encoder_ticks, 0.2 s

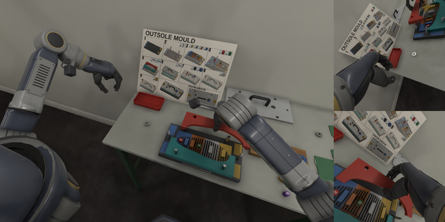R joints 17 52 -67 100 18 -96 58, 503 -26 105, 0 0 -100, 100 0 0, 30, tips 15 24 125, 24 69 125, 6 69 125, -10 42 56, -22 42 51. L joints 71 64 -54 79 83 -92 -47, 486 402 163, 0 0 -100, -71 71 0, 24, tips 15 -27 125, 23 -66 125, 7 -66 125, -10 -40 66, -21 -39 59. Torso joints 571. Base. Camera 106 28 607, 60 22 -77, 34 -94 0
2240,2637,1284,3188,2257,951,2704,30,15,24,125,24,69,125,6,69,125,-10,42,56,-22,42,51,2859,2775,1436,2951,2995,1002,1515,24,15,-27,125,23,-66,125,7,-66,125,-10,-40,66,-21,-39,59,571,0,0,2048

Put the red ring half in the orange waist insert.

2194,2631,1279,3186,2240,931,2742,15,17,44,119,23,59,123,6,59,122,-11,43,56,-22,42,51,2859,2775,1436,2952,2995,1002,1516,24,15,-27,125,23,-66,125,7,-66,125,-10,-40,66,-22,-39,59,571,0,0,2048
